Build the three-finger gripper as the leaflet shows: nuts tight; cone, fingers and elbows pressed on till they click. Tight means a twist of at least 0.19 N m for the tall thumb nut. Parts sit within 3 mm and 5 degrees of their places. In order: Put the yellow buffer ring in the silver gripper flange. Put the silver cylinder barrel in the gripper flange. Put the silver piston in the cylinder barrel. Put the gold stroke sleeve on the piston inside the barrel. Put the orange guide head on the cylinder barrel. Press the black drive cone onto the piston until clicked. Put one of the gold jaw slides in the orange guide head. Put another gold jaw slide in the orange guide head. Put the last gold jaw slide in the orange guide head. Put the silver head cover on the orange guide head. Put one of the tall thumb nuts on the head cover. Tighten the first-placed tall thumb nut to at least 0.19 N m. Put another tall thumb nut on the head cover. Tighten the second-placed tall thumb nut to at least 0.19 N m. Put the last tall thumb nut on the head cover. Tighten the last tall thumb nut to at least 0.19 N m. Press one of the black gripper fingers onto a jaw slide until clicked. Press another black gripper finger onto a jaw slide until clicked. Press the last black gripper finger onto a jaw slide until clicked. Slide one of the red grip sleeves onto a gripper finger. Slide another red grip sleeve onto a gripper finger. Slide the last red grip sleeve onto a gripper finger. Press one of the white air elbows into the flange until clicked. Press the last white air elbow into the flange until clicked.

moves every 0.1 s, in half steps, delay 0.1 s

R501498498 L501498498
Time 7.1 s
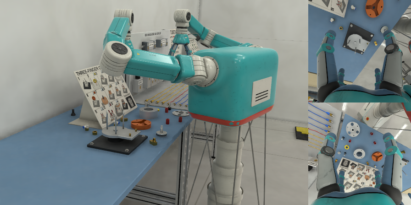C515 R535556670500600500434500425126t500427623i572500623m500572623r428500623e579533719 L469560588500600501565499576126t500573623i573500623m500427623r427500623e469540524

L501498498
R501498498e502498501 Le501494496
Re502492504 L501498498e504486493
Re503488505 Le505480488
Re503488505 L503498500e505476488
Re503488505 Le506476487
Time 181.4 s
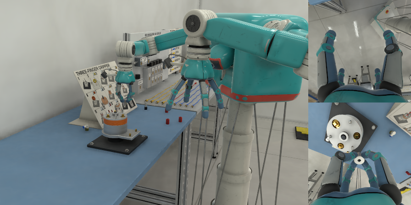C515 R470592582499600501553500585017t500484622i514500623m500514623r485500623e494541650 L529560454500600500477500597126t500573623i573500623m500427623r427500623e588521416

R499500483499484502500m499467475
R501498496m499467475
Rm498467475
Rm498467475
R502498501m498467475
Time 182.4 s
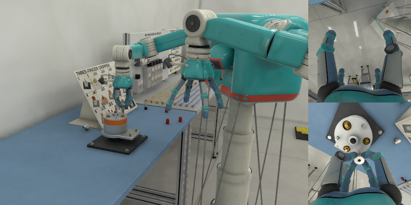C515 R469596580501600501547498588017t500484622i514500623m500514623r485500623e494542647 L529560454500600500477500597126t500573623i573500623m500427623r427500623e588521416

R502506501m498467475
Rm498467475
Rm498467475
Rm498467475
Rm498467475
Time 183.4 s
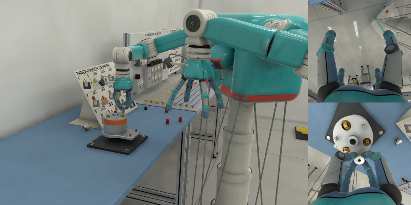C515 R469598580501600501547499588017t500485622i514500623m500514623r484500623e494543647 L529560454500600500477500597126t500573623i573500623m500427623r427500623e588521416

R501508498m498467475
R500504500t499523485m498467475
Rt499523485m498467475
Rt499523485m498467474
R498498499498500499500t499523485m498467474
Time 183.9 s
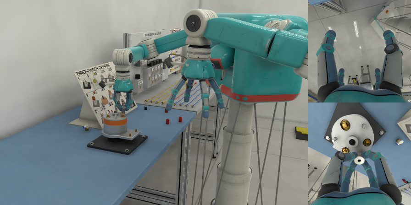C515 R469599580501600501547499588017t500485622i514500622m500515623r484500623e494544647 L530560454500600500477500597126t500573623i573500623m500427623r427500623e588521416

Rt499523485m497467474
Rt499523485m497467474
R498498499500524500500t499523485m497467474
R498498499502570501500t499523485m497467474
R501498498503604500500t499523485m497467474
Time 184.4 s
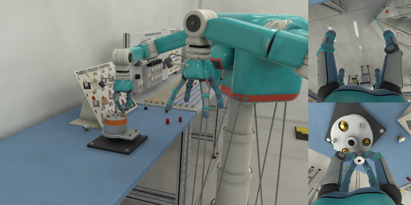C515 R469599580502600500559499581017t500485622i514500622m500515623r484500623e495544647 L530560454500600500477500597126t500573623i573500623m500427623r427500623e588521416

R501498498503614500500t499523485m497467474
R500498497503614500500t499523485m497467474
R501498498503614500500t499523485m497467474
R501498498503616500500t499523485m497467474
R500498497503616500500t499523485m497467475r534500475
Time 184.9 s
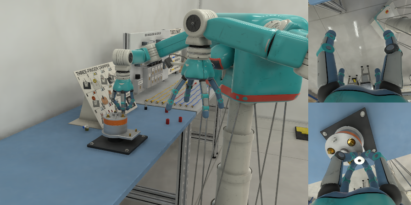C515 R469599580502600500598498481017t500485622i515500622m500515623r485500623e497551646 L529560454500600500477500597126t500573623i573500623m500427623r427500623e588521416

R500498497503616500500t499523485m497467475
R500498497502616501500t499523485m497467475
R500498497503614500500t499523485m497467475
R500498497503614500500t499523485m497467475e507512492
R500498497503616500500t499523485m497467475e500502497
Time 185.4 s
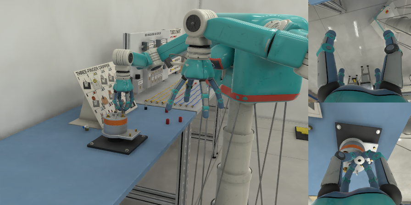C515 R469599580502600501532500405017t500485622i515500623m500514623r485500623e500556644 L529560454500600500477500597126t500573623i573500623m500427623r427500623e588521416

R500498497503616500500t499523485m497467475e500500497
R500498497501614498500t499523485m497467475e500500497
R498498496501614498500t499523485m497467475e500502497
R498498496503614500500t499523485m497467475e500502497
R498498496503616500500t499523485m497467475e501502496
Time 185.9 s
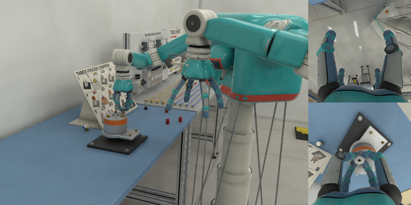C515 R469599579502600501433502426017t500484622i515500622m500514623r485500623e500557643 L530560455500600500477500597126t500573623i573500623m500427623r427500623e588522416

R498498496503616500500t499523485m497467475e498496499
R497498497502616501500t499524485m497468475e500500500
R497498497502614501500t499524485m497468475e500500500
R497498497500614500500m497468475e503504497
R497498497501614498500t499524485m497468476e498498499
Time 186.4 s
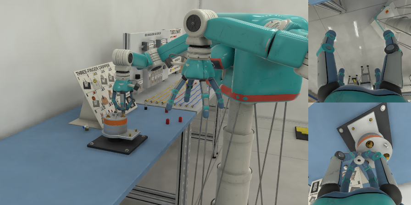C515 R469599580501600501401501511017t500484622i514500622m500514622r484500623e500556643 L530560454500600500477500597126t500573623i573500623m500427623r427500623e588521416

R497498497501614498500t499524485m497468476e500502497
R497498497503616500500t499524485m497468476e500500500
R498498499502616501500t499524485m497468476e501504498
R498498499502616501500t499524484m497468475
R498498499502616501500t499524484i469499476m497468475
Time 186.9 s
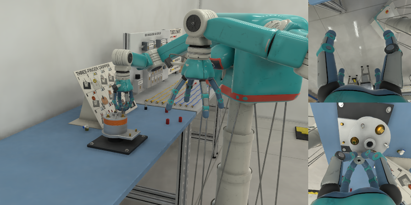C515 R469600580502600501460500592017t500484622i514500622m500514623r484500623e500557643 L530560455500600500477500597126t500573623i573500623m500427623r427500623e588521416

R497498500502590501500t499523484i469499476m497467475
R496498499500546500500t499523484i469499476m497467475
Rt499523485i469499476m497467475
Rt499523485m497467475r534499474
Rt499523485m497467475
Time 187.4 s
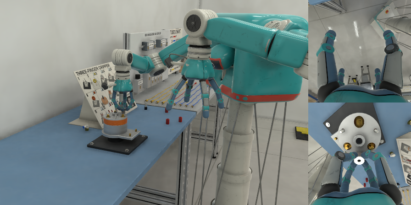C515 R469600580502600500511499599017t500485622i514500622m500514623r484500623e503562641 L530560454500600500477500597126t500573623i573500623m500427623r427500623e588521416

Rt500512494i482500491m498481490r520500490
R497498497500496500500t500499500i499500500m500499500r501500500
R498498499500492500500t500499500i501500500m500501500r499500500
R498500499499486502500t500498499i502500499m500502499r498500499
R498500499499460502500t500497499i503500499m500503499r498500499
R500498500499420502500t500492500i509500500m500509499r492500499
R500496500497392500500t500492501i510500501m500510500r490500499e483466514
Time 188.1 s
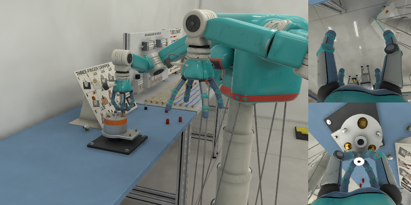C515 R469600579501600500488500599025t500481622i517500622m500519623r480500624e501559642 L529560454500600500477500597126t500573623i573500623m500427623r427500623e588521416

R502496501497382500500m500508500
R502496501497380500500t500497501m500503501r497500500
R503496500497380500500i502500500
R503496500497382500500
R503496500497382500500i501500500r501500500
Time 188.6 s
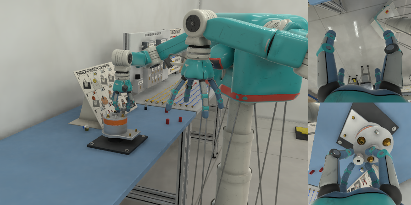C515 R469600579501600500411501545041t500473623i526500623m500527623r472500623e498553645 L529560454500600500477500597126t500573623i573500623m500427623r427500623e588521416

R502496501497382500500
R503494500497380500500
R503496500497380500500
R501496498497382500500
R502496501497382500500
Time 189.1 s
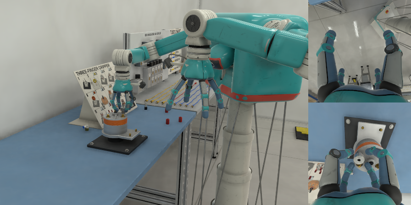C515 R469600579501600500419501441041t500473623i527500623m500527624r473500623e496547646 L529560454500600500477500597126t500573623i573500623m500427623r427500623e588521416

R502496501497380500500
R503496500497380500500
R501496498497382500500e490474499
R503496500499382502500
R502496501497382500500
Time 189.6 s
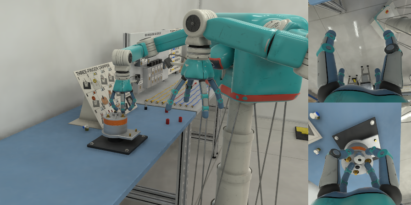C515 R469600579502600500516500401041t500473623i527500623m500527624r473500623e493541647 L529560454500600500477500597126t500573623i573500623m500427623r427500623e588521416

R502496501497380500500
R500496500497380500500
R503496500497382500500
R503494500497382500500
R503494500497380500500
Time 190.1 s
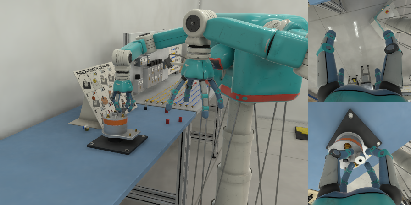C515 R469599579502600500598498479041t500473623i527500623m500527624r473500623e492536646 L529560454500600500477500597126t500573623i573500623m500427623r427500623e588521416

R502496501497380500500
R500496500497382500500
R500496500497382500500
R502496501497408500500
R502496501498454499500
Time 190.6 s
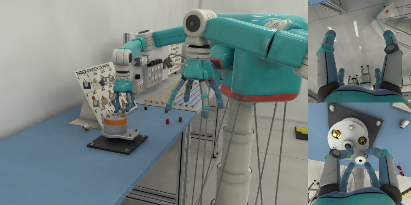C515 R469599579502600501564498577041t500473623i527500623m500527624r473500623e491533646 L529560454500600500477500597126t500573623i573500623m500427623r427500623e588521416

hold
hold
R503496500499500502500
hold
hold
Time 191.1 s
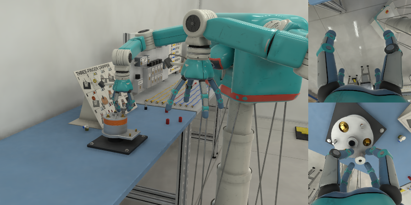C515 R469599579502600500555499584041t500473623i527500623m500527624r473500623e491533646 L529560454500600500477500597126t500573623i573500623m500427623r427500623e588521416

Rt500505500i496500500m500494499r504500500
hold
Rt500505500i496500500m500494500r504500500
Rt500505500i495500500m500495500r504500500
Rt500505500m500495500r504500500
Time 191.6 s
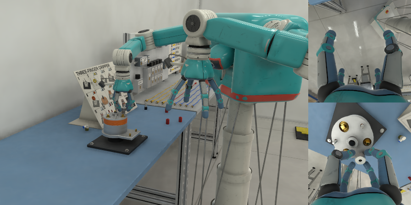C515 R469599579502600500555499584031t500478623i524500623m500522623r476500623e491533646 L529560454500600500477500597126t500573623i573500623m500427623r427500623e588521416

Rt500505500i495500500m500495500r504500500
Rt500505500i495500500m500499500r504500500
Rt500505500i495500500r504500500
R500498500500526500500t500500499i500500499r505500500
R502498501503574500500t500499499i501500499r505500500e500502497
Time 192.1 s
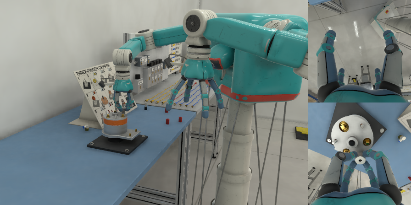C515 R469599579502600500557499582023t500484624i518500624m500520624r482500623e491533647 L529560454500600500477500597126t500573623i573500623m500427623r427500623e588521416

R503498500503608500500r505500500
R501496498503618500500t500511495i486500494m500486493r512500493
R502496501503620500500t500520490i473500485m500473484r524500484
R502496501503620500500t500522487i468500480m500470480r528500479
R502494501503620500500t500517490i475500485m500475485r523500485
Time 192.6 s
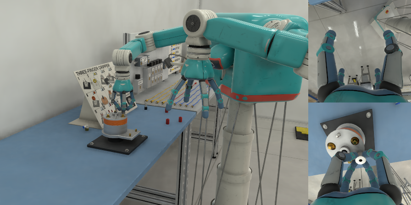C515 R469600579502600500600498497018t500486622i517500622m500517622r486500622e492536647 L529560454500600500477500597126t500573623i573500623m500427623r427500623e588521416

R503494500503620500500r522500486
R503494500503620500500m500476486e503510500
R504494498503620500500t500520488i472500482m500473483r525500483
R504494498503618500500t500522486i469500479m500470480r528500480
R503494497503620500500t500524484i467500476m500468477r530500477
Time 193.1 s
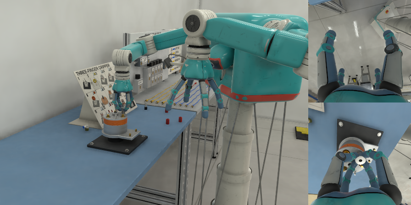C515 R469600580501600501552500415018t500486622i517500622m500517622r486500622e493539647 L529560454500600500477500597126t500573623i573500623m500427623r427500623e588521416

R503494497503620500500
R504494495502620501500
R502494494502620501500
R502494494500620500500e504514495
R500494494500620500500
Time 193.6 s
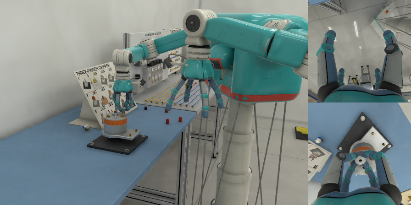C515 R469600580501600501447502415017t500486622i517500622m500516622r486500622e495545646 L529560455500600500477500597126t500573623i573500623m500427623r427500623e588521416

R500494494503620500500
R500494494503620500500
R498494493502620501500
R497494495502620501500
R497494495502620501500
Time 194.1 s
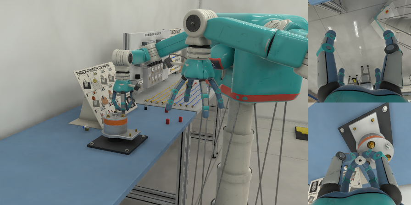C515 R470600580502600501402502520017t500486622i516500622m500516622r486500622e498552645 L530560455500600500477500597126t500573623i573500623m500427623r427500623e588521416

R495494496502620501500
R495494496502620501500e511522491
R495494496502622501500
R494494498504620501500
R496494499503594500500
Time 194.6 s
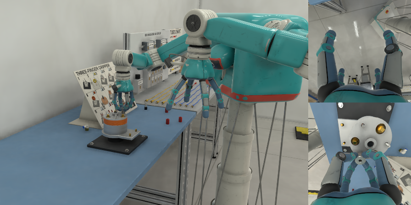C515 R470600580502600500464501593017t500486622i516500622m500516622r486500622e500557643 L530560454500600500477500597126t500573623i573500623m500427623r427500623e588521416

R496492499502548501500m499469478r530500478
Rt500524483m499469478
Rm499469478
Rm499469477
R494494500499498502500t500513493i482500490m499482491r517500491
R494494500499496502500t500500501i499500500m500499500r501500500
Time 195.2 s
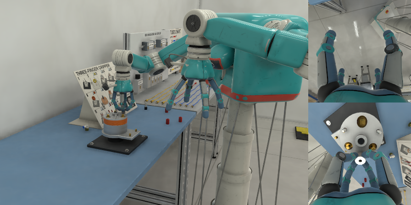C515 R470600579502600501506499600017t500486622i516500622m500516622r486500622e502561641 L529560454500600500477500597126t500573623i573500623m500427623r427500623e588521416

R496494502499492502500t500498500i501500500m500501500r499500500
R497494500500486500500t500498500i503500500m500502500r498500500
R497496500500458500500t500497499i504500500m500503499r498500499
R500496500499418502500t500492500i508500500m500508500r493500499
R502496501497392500500t500491500m500509500r490500499e483468514
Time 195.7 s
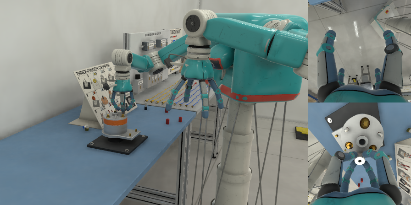C515 R469600579502600501491500600024t500483623i519500622m500520623r481500623e502560642 L529560454500600500477500597126t500573623i573500623m500427623r427500623e588521416

R502496501497382500500i506500501m500506501
R500496500497382500500t500496500r496500500
R503496500497382500500
R503496500497382500500r500500501
R502498501497380500500
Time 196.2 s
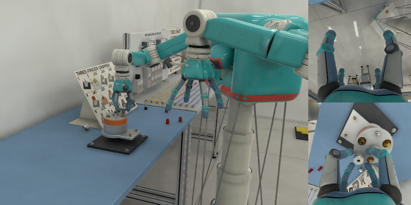C515 R469600579501600501405501532041t500473623i526500623m500527623r473500623e497551645 L529560454500600500477500597126t500573623i573500623m500427623r427500623e588521416

R500496500497380500500
R501496498497382500500
R503496500497382500500
R503496500497382500500
R502496501497382500500
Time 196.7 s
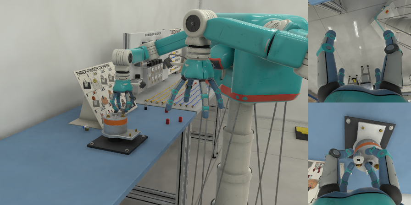C515 R469600579501600500428501430041t500473623i527500623m500527623r472500623e495545646 L529560454500600500477500597126t500573623i573500623m500427623r427500623e588521416

R502498501498382499500
R502496501497380500500e490474499
R501496498497382500500
R503496500497382500500
R502496501497382500500
